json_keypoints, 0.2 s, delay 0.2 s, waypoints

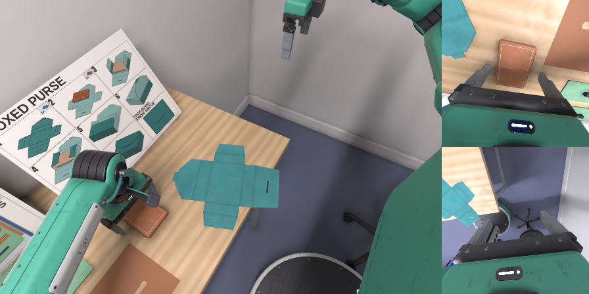R 444 -459 248, 0 0 -100, 0 -100 0, 110. L 605 66 40, 0 0 -100, 1 100 0, 108. Base. Camera 275 134 645, 34 -46 -82, -85 -52 -6
{"right": {"points": [443.9, -458.9, 368.1, 443.6, -393.7, 248.2, 443.7, -523.7, 248.0]}, "left": {"points": [604.9, 66.2, 159.5, 605.7, 129.9, 39.4, 604.6, 2.2, 39.6]}, "base": [0.0, 0.0, 0.000]}

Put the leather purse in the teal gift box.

{"right": {"points": [443.6, -458.9, 367.8, 443.4, -393.8, 247.8, 443.5, -523.8, 247.8]}, "left": {"points": [605.9, 64.6, 139.5, 606.4, 126.2, 19.4, 606.1, 2.5, 19.6]}, "base": [0.0, -0.2, 0.000]}
